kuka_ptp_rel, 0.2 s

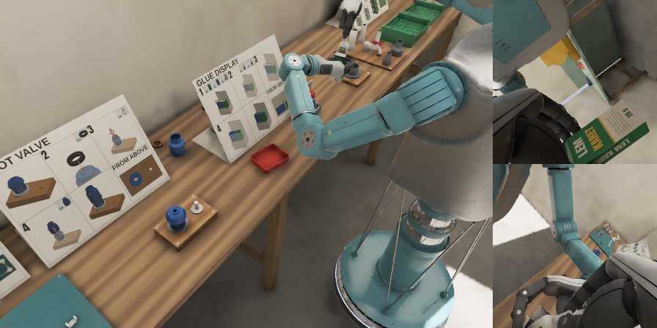R joints 104 15 -79 66 125 -83 -59, 501 2 1100, -2 5 -100, -39 92 5, 0, tips 15 37 124, 16 55 125, 6 45 63. L joints 44 18 -26 86 -69 80 28, 497 6 1002, 42 -90 -14, 91 42 0, 35, tips 15 -21 125, 21 -70 125, 4 -71 125. Torso joints 288. Base. Camera -232 922 1628, 58 -41 -71, -58 -82 0

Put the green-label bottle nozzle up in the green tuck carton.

R: PTP_REL {A1 -1.58, A2 0.66, A3 -1.63, A4 1.21, A5 -0.23, A6 2.13, A7 -1.11}
L: PTP_REL {A1 -0.21, A2 -0.05, A3 -0.04, A4 -0.31, A5 -0.02, A6 0.06, A7 -0.40}
L: GRIP(19.9)
SET_torso({t1 2.3})
